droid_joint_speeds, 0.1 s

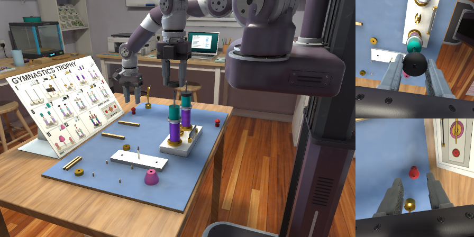R joints 0 89 -5 49 0 47 91, 602 -187 76, 0 0 -100, 100 -1 0, 42. L joints -28 8 38 115 0 19 119, 309 54 253, 0 0 -100, -100 0 0, 41. Torso joints 806. Base. Camera 41 790 471, 30 -86 -40, -94 -33 0

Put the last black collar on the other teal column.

[0.00, 0.00, 0.00, 0.00, 0.00, 0.00, 0.00, 0.55, 0.01, 0.07, 0.02, -0.04, 0.00, -0.05, -0.01, 0.67, 0.000, 0.000, 0.000, 0.00]
